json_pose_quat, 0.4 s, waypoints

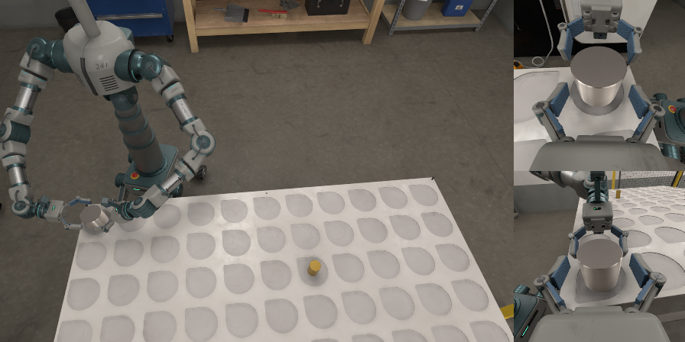R 550 75 67, -17 97 -17, 98 17 0, 96. L 542 114 38, 16 -89 -43, -98 -18 0, 96. Base. Camera 986 807 1167, -57 -10 -82, -19 98 1
{"right": {"position": [0.550, 0.075, 0.067], "rotation": [0.495, -0.492, -0.585, -0.414], "gripper": 0.096}, "left": {"position": [0.542, 0.114, 0.038], "rotation": [0.344, 0.649, -0.540, 0.411], "gripper": 0.096}, "base": [0.000, 0.000, 0.000]}

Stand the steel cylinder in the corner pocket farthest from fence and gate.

{"right": {"position": [0.563, 0.007, 0.117], "rotation": [0.495, -0.491, -0.585, -0.414]}, "left": {"position": [0.529, 0.176, 0.105], "rotation": [0.345, 0.648, -0.541, 0.411]}}
